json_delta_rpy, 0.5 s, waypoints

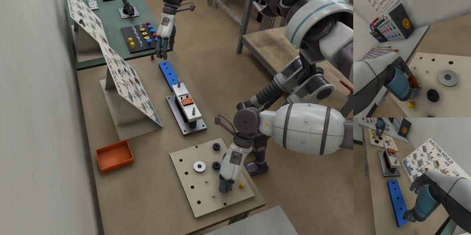R 612 -123 140, 1 -1 -100, 58 82 0, 71, tips 21 12 153, 34 103 155, 9 104 155. L 508 557 37, 0 0 -100, -48 -88 0, 23, tips 22 -28 153, 22 -88 154, 8 -54 86. Base. Camera 756 941 885, -12 -64 -76, -98 18 0

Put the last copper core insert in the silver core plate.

{"right": {"position": {"x": 0.2, "y": -0.3, "z": 0.3}, "thumb": {"thumb_x": 0.1, "thumb_y": -0.2, "thumb_z": 0.0}, "index": {"index_x": 0.0, "index_y": 0.2, "index_z": 0.0}, "middle": {"middle_x": 0.0, "middle_y": 0.2, "middle_z": 0.0}}, "left": {"position": {"x": 0.3, "y": 0.0, "z": 27.1}, "grip": 0.07, "thumb": {"thumb_x": 2.0, "thumb_y": -22.8, "thumb_z": -5.5}, "index": {"index_x": 3.0, "index_y": 22.1, "index_z": -5.5}, "middle": {"middle_x": 1.0, "middle_y": 0.0, "middle_z": -6.3}}, "base": {"forward": 0.0, "left": 0.1, "turn_left": 0.0}}
